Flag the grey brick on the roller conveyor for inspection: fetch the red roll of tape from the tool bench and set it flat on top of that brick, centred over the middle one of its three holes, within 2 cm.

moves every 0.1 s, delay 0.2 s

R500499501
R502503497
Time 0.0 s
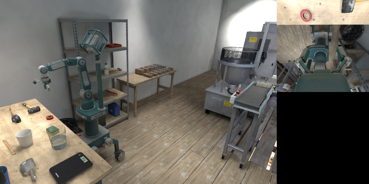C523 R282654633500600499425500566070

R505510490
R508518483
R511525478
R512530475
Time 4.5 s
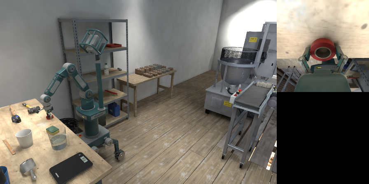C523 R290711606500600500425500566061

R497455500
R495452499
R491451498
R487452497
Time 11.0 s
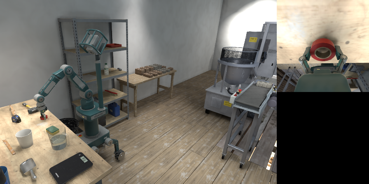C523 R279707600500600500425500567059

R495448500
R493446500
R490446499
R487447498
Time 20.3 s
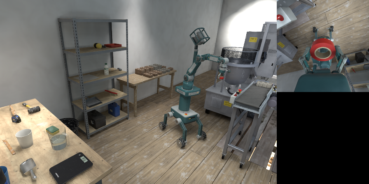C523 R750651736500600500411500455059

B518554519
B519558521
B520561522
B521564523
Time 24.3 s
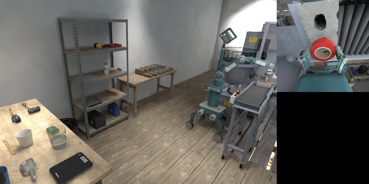C523 R948689821500600500429500430059

R498507499
hold
hold
hold
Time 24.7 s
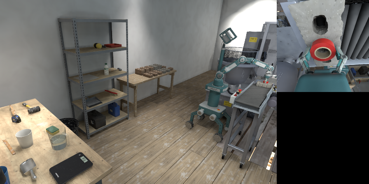C523 R948693820500600500429500430059

hold
hold
R499500501
R499502501
R498498500
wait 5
R499498500500500500515
hold
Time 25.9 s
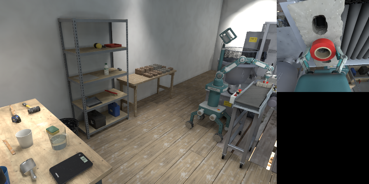C523 R948693820500600500429500430059

hold
hold
hold
R498491500
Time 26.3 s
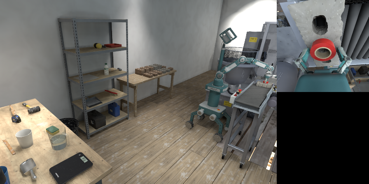C523 R948693820500600500429500430070

R498482500
R498472501
R497466502
R493461506
R488459510
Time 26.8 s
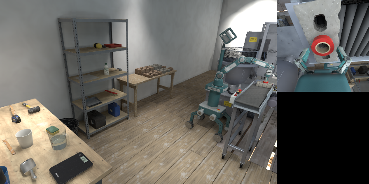C523 R948685821500600500429500430070

R485462514
R484466516
R485473514
R488479511
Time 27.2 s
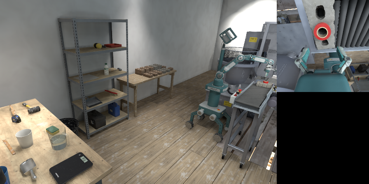C523 R943669825500600500429500430070

R493487506
hold
R498499500500500500500
hold
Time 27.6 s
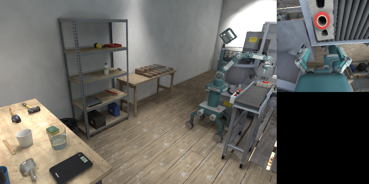C523 R939662829500600500429500430070

hold
hold
hold
hold
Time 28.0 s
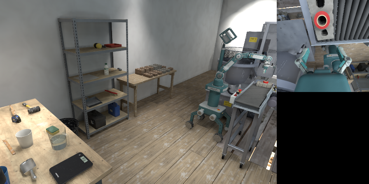C523 R939662829500600500429500430070

hold
hold
hold
hold
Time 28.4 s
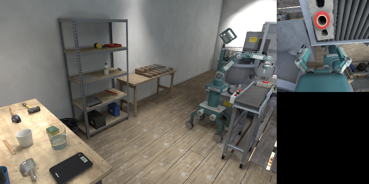C523 R939662829500600500429500430070

hold
hold
hold
hold
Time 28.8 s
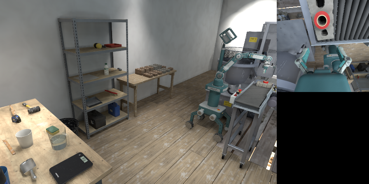C523 R939662829500600500429500430070

done
